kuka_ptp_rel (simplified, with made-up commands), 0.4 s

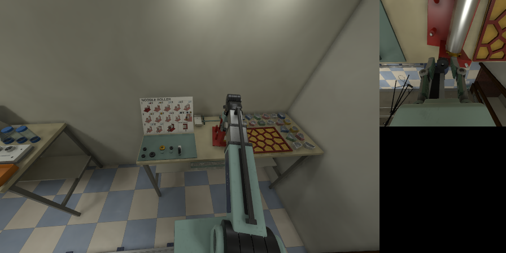R joints 11 101 77 77 0 -101 167, 641 -120 171, 0 0 -100, 2 -100 0, 35. Torso joints 605. Base. Camera 37 165 791, 72 -5 -69, -6 -100 0

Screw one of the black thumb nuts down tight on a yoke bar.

PTP_REL {A1 -0.01, A2 0.00, A3 -0.1, A4 -0.1, A5 -0.03, A6 0.03, A7 -16.46}
